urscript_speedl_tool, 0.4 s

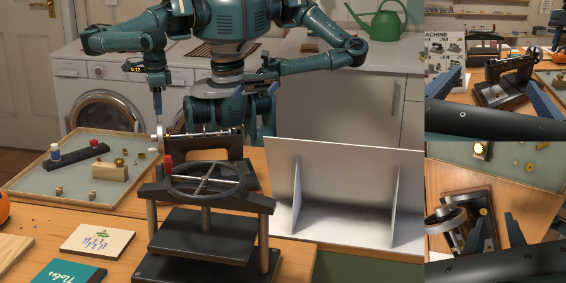R -182 661 1693, 0 100 0, -18 0 98, 32. L 110 660 1799, -37 6 -93, -90 21 38, 110. Base. Camera 888, -1 42 91, 100 3 0

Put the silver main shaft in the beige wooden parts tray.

speedl(in_tool([-0.121, -0.117, -0.035, 0.01, 0.00, 0.14]), a=5) # right
rq_move(188) # right
speedl(in_tool([0.000, 0.000, 0.000, 0.00, 0.00, 0.00]), a=5) # left
rq_move(1) # left
set_base([0.000, 0.000, 0.000])
